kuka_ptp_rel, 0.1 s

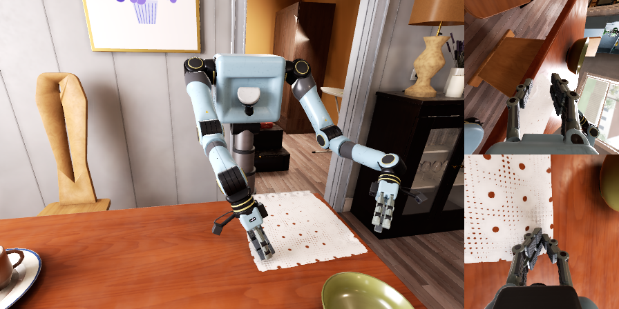R joints 53 -6 39 19 -68 -96, 705 -85 18, 33 39 -86, 93 2 37, 0. L joints 34 18 63 61 -61 -150, 680 272 51, 61 -55 -57, 42 -38 82, 35. Torso joints 407. Camera 1190 -276 527, -91 16 -38, 17 99 2

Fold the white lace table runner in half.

R: GRIP(0.1)
L: PTP_REL {A1 -0.08, A2 0.16, A3 0.04, A4 0.19, A5 -0.02, A6 -0.05}
